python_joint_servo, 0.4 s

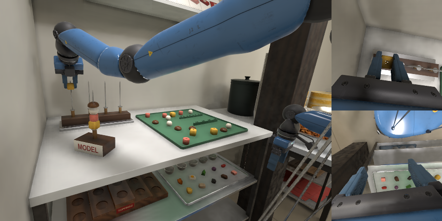R joints 5 -44 141 0 -93 -5, 192 -224 756, 7 0 -100, 0 100 0, 94. L joints 21 62 49 16 -80 153, 810 430 1026, 57 -8 -82, -13 -99 0, 24. Torso joints 599. Camera -2 560 1129, 75 -61 -26, -62 -78 6
right.servo_j([0.091, -0.762, 2.461, 0.007, -1.627, -0.093])
right.gripper.move(0.094)
left.servo_j([0.366, 1.087, 0.860, 0.282, -1.405, 2.676])
left.gripper.move(0.024)
torso.move(0.599)

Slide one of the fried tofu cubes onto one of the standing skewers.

left.servo_j([0.366, 1.036, 0.798, 0.289, -1.295, 2.643])
left.gripper.move(0.020)
